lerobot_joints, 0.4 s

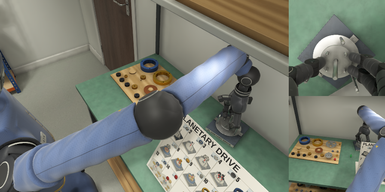R joints 131 26 -142 68 -77 44 66, 920 -400 62, 0 -1 -100, 59 81 -1, 45, tips 0 -34 175, 15 33 177, -15 34 177. Torso joints 341. Base. Camera 293 -747 844, 34 62 -71, 87 -49 -2
{"j1.pos": 131.1, "j2.pos": 26.2, "j3.pos": -141.9, "j4.pos": 68.0, "j5.pos": -77.1, "j6.pos": 44.0, "j7.pos": 66.0, "grip.pos": 30, "thumb_x.pos": 0.0, "thumb_y.pos": -34.2, "thumb_z.pos": 175.5, "index_x.pos": 15.2, "index_y.pos": 33.5, "index_z.pos": 177.5, "middle_x.pos": -15.2, "middle_y.pos": 33.6, "middle_z.pos": 177.2, "t1.pos": 340.7, "forward.pos": 0.0, "left.pos": 0.0, "turn_left.pos": 0.0}

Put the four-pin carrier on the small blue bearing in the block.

{"j1.pos": 130.9, "j2.pos": 26.5, "j3.pos": -141.6, "j4.pos": 68.3, "j5.pos": -76.8, "j6.pos": 43.6, "j7.pos": 66.3, "grip.pos": 29, "thumb_x.pos": 0.0, "thumb_y.pos": -37.2, "thumb_z.pos": 176.5, "index_x.pos": 15.2, "index_y.pos": 36.5, "index_z.pos": 178.5, "middle_x.pos": -15.2, "middle_y.pos": 36.6, "middle_z.pos": 178.2, "t1.pos": 340.6, "forward.pos": 0.0, "left.pos": 0.0, "turn_left.pos": 0.0}
